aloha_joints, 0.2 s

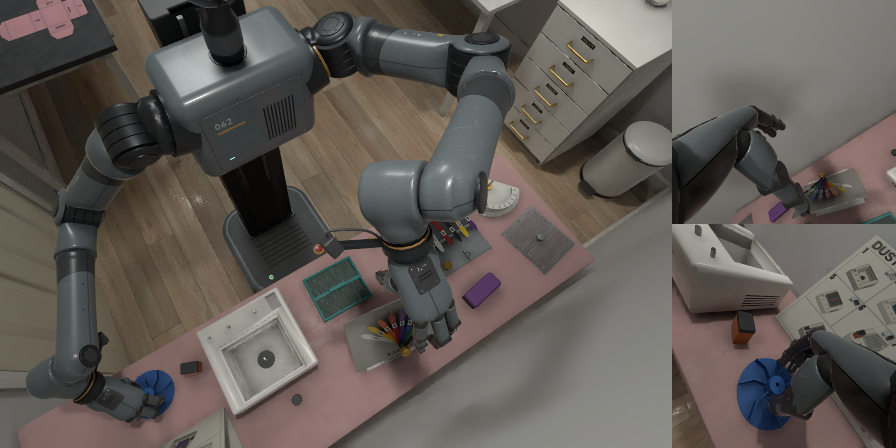R joints -19 42 23 103 70 -69 -42, 410 -517 41, 0 0 -100, 90 43 0, 46, tips 17 16 123, 26 78 124, 6 78 125, -13 40 67. L joints 102 50 -63 83 -104 89 -126, 591 12 462, 0 0 -100, -100 0 0, 96, tips 17 13 122, 29 -106 123, 6 -107 125, -18 -107 121. Torso joints 696. Base. Camera 612 -144 1043, -31 23 -92, 54 84 3
[1.774, 0.872, -1.101, 1.448, -1.811, 1.548, -2.193, 1.00, 0.017, 0.013, 0.122, 0.029, -0.106, 0.123, 0.006, -0.107, 0.125, -0.018, -0.107, 0.121, -0.327, 0.731, 0.402, 1.796, 1.223, -1.202, -0.730, 0.48, 0.017, 0.016, 0.123, 0.026, 0.078, 0.124, 0.006, 0.078, 0.125, -0.013, 0.040, 0.067, 0.696, 0.000, 0.000, 0.000]

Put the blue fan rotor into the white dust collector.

[1.774, 0.872, -1.101, 1.448, -1.811, 1.548, -2.193, 1.00, 0.017, 0.013, 0.122, 0.029, -0.106, 0.123, 0.006, -0.107, 0.125, -0.018, -0.107, 0.121, -0.324, 0.729, 0.397, 1.788, 1.220, -1.195, -0.736, 0.49, 0.017, 0.015, 0.123, 0.026, 0.079, 0.125, 0.006, 0.078, 0.125, -0.013, 0.040, 0.067, 0.696, 0.000, 0.000, 0.000]
